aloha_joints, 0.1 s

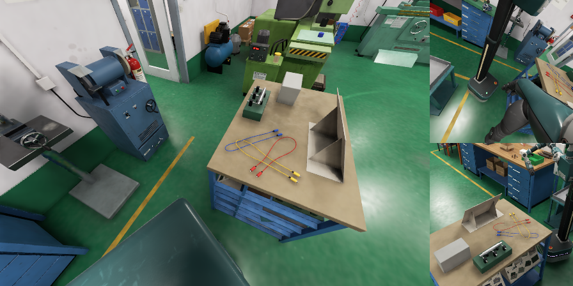R joints 37 106 -67 98 128 -82 -116, 225 -482 183, -15 -10 -98, -22 97 -7, 96, tips 15 -12 123, 21 106 124, 4 106 125, -13 107 122, -28 104 102. Torso joints 822. Base. Head 49 51. Camera 101 51 689, 41 48 -78, 76 -66 0
[0.639, 1.857, -1.174, 1.713, 2.237, -1.428, -2.033, 1.00, 0.015, -0.012, 0.123, 0.021, 0.106, 0.124, 0.004, 0.106, 0.125, -0.013, 0.107, 0.122, -0.028, 0.104, 0.102, 0.822, 0.000, 0.000, 0.000, 0.856, 0.890]

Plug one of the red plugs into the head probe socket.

[0.646, 1.862, -1.181, 1.700, 2.293, -1.453, -2.037, 1.00, 0.015, -0.012, 0.123, 0.021, 0.106, 0.124, 0.004, 0.106, 0.125, -0.013, 0.107, 0.122, -0.028, 0.104, 0.102, 0.822, 0.000, 0.000, 0.000, 0.856, 0.890]
